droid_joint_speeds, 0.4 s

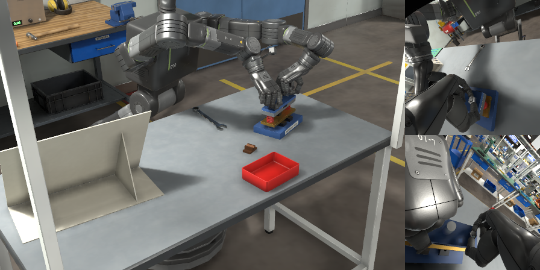R joints 132 17 -122 100 79 -68 102, 564 -65 100, 0 1 -100, 95 -31 0, 4, tips 18 33 107, 19 60 108, 6 45 63, -10 43 56, -22 42 51. L joints 102 10 -83 41 123 -105 -99, 565 59 100, -1 -1 -100, 74 67 -1, 5, tips 18 -33 107, 18 -60 108, 7 -45 63, -10 -43 56, -22 -42 51. Torso joints 179. Base. Camera 1408 -1533 909, -54 69 -47, 80 60 -4

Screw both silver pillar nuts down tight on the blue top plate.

[-0.12, -0.11, 0.13, -0.16, 0.08, -0.39, 0.35, 1.00, 0.000, 0.000, 0.000, 0.000, 0.000, 0.000, 0.000, 0.000, 0.000, 0.000, 0.000, 0.000, 0.000, 0.000, 0.000, 0.09, -0.27, -0.29, -0.41, 0.09, -0.28, -0.66, 1.00, -0.002, -0.003, -0.003, -0.001, 0.002, -0.002, 0.000, 0.000, 0.000, 0.000, 0.000, 0.000, 0.000, 0.000, 0.000, 0.002, 0.000, 0.000, 0.000]
